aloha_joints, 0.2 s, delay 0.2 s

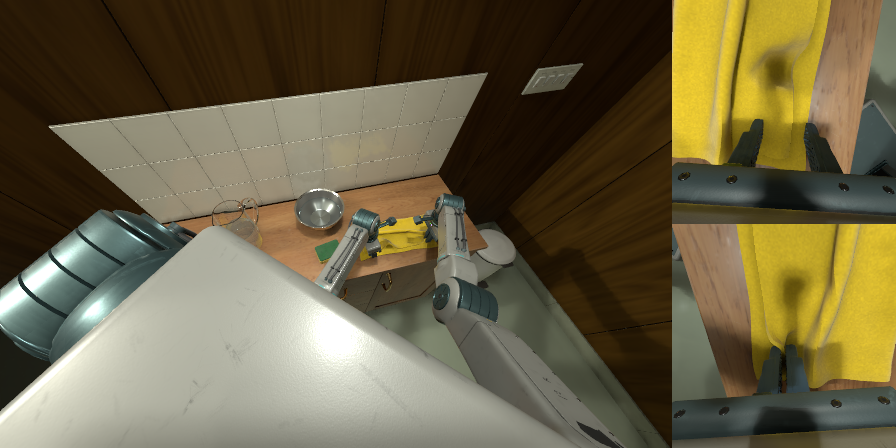R joints 42 -16 36 -13 -79 -120, 691 -39 819, 0 0 -100, 72 69 0, 5. L joints 6 -11 92 -2 -88 -43, 530 131 822, 16 -15 -98, -69 -72 0, 44. Torso joints 895. Camera 115 38 1594, 48 29 -83, 52 -85 0
[0.111, -0.187, 1.598, -0.034, -1.543, -0.759, 0.40, 0.734, -0.286, 0.622, -0.219, -1.376, -2.101, 0.04, 0.895]

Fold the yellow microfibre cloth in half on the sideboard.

[0.121, -0.189, 1.687, -0.018, -1.632, -0.758, 0.41, 0.711, -0.295, 0.741, -0.212, -1.458, -2.122, 0.04, 0.895]
